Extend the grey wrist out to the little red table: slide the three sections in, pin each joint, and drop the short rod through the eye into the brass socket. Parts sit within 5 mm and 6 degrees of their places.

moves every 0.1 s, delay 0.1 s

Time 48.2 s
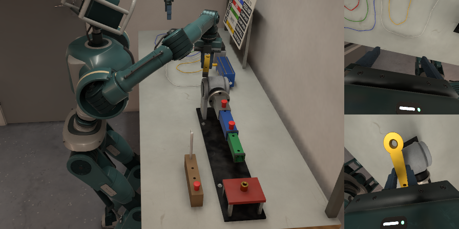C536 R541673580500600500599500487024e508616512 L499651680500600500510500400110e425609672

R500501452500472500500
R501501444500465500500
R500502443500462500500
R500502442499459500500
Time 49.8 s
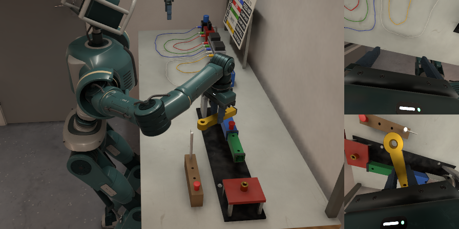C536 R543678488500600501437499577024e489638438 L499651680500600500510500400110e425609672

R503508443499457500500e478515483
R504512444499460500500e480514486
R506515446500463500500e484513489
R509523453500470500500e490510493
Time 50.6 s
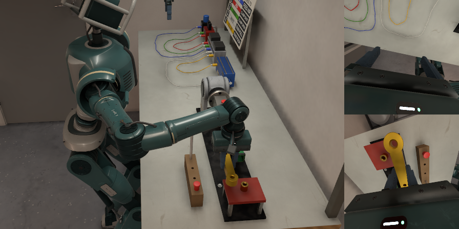C536 R548693448499600500400499492024e477649428 L499651680500600500510500400110e425609672

hold
R500499501
hold
R500499499
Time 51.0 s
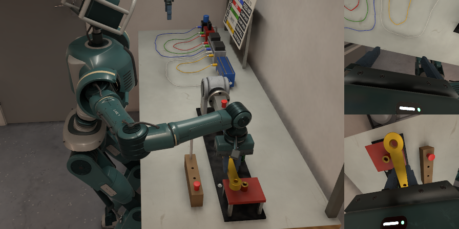C536 R550696448500600500400500491024e478649429 L499651680500600500510500400110e425609672

R502500493
R505502485
R513506479501500500500
R522508478
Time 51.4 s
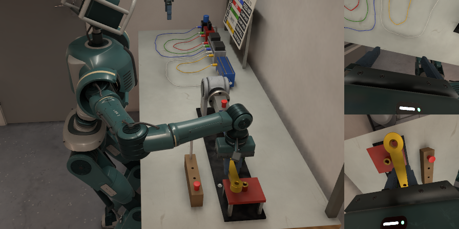C536 R551696445500600500400500491024e478649429 L499651680500600500510500400110e425609672

R526507488
R525504501
R515501509
R505500512
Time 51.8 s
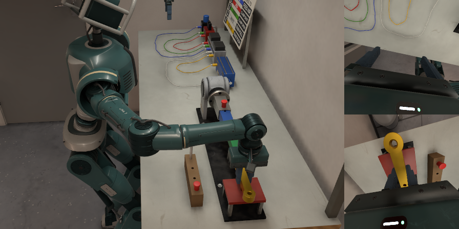C536 R561699440500600501400500491024e486649434 L499651680500600500510500400110e425609672

R499499514
R498499517
R498498520
R498499522
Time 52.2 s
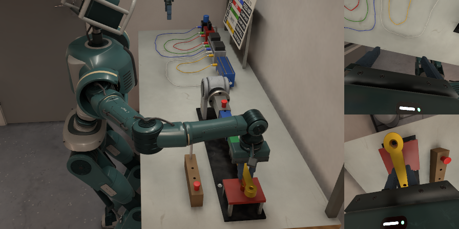C536 R561699446500600501400500491024e487649434 L499651680500600500510500400110e425609672

R498499523
R498499523
R499499521
R499499518e503496503
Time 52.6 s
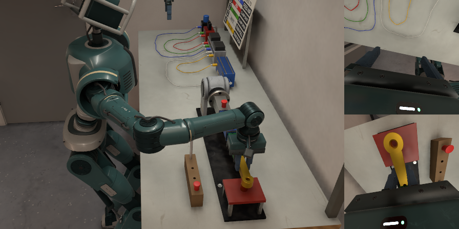C536 R561699455500600501400500491024e488648435 L499651680500600500510500400110e425609672

R499499510e502496502
Re499498500
R500500500
hold
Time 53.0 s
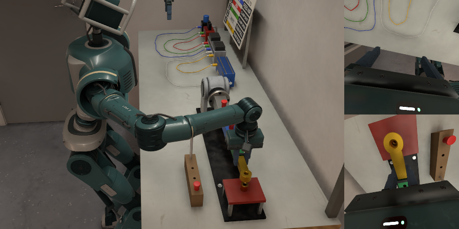C536 R560699460500600501400500491024e489647436 L499651680500600500510500400110e425609672

R500500500500500500514
hold
hold
hold
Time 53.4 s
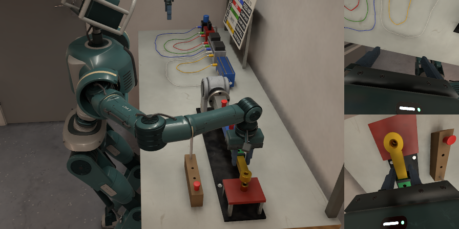C536 R560699460500600501400500491038e489647436 L499651680500600500510500400110e425609672

R500499500
R500493500
R499485500500500500508
R497476499
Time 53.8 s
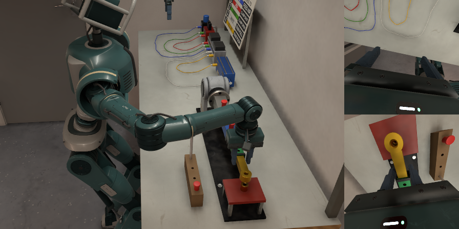C536 R560697460500600501400500491038e489647436 L499651680500600500510500400110e425609672

R492472498
R479480494
R466494490
R458508486
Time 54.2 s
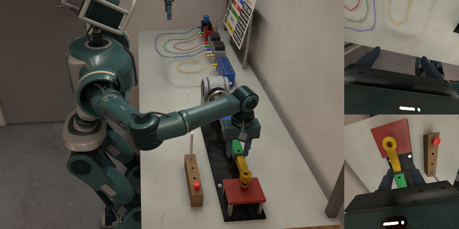C536 R554688458500600501400500491046e486645434 L499651680500600500510500400110e425609672

R455516486
R454520486500500501500
R456522487
R461526488499500501500
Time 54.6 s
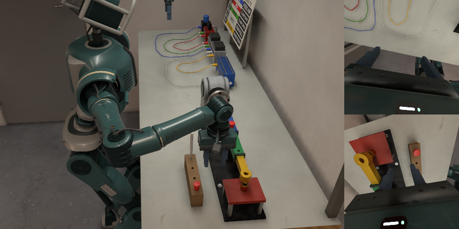C536 R535695452500600501400500491046e469652425 L499651680500600500510500400110e425609672

R467528491
R480524494
R492518498
R498510500
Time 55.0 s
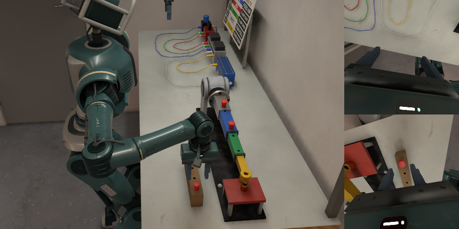C536 R524706449500600500400500491046e455658421 L499651680500600500510500400110e425609672

hold
hold
hold
R501505500
R501511500
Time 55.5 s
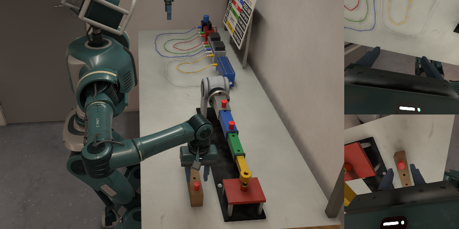C536 R524707449500600500400500491046e455658421 L499651680500600500510500400110e425609672

R501517499
R501519499
R500518500
R500513500
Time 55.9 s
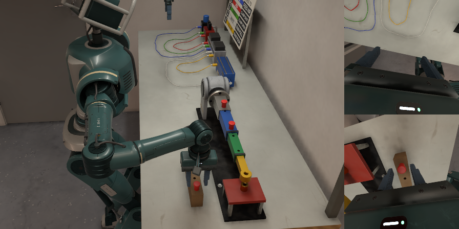C536 R524713449499600500400499491046e455659421 L499651680500600500510500400110e425609672

R500507500
hold
hold
R500500500501501500466
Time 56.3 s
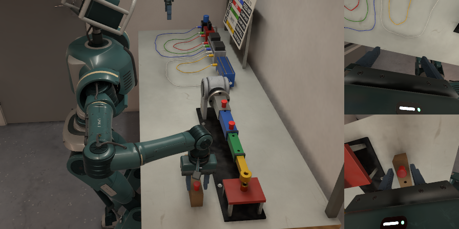C536 R524717449500600500400500491046e455659421 L499651680500600500510500400110e425609672

hold
hold
hold
hold
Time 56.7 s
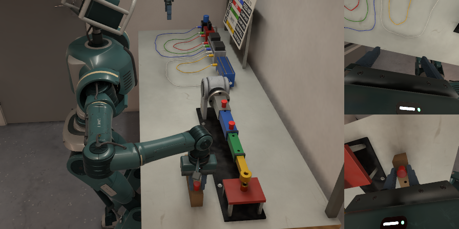C536 R524717449500600501400500492024e455659421 L499651680500600500510500400110e425609672

hold
R500499500
R500492500
R500483500
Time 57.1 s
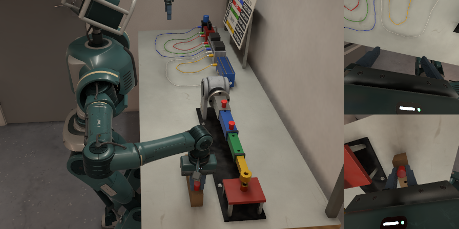C536 R524717449499600501400500492022e455659421 L499651680500600500510500400110e425609672

R500473500
R501467501
R504464502
R509463505
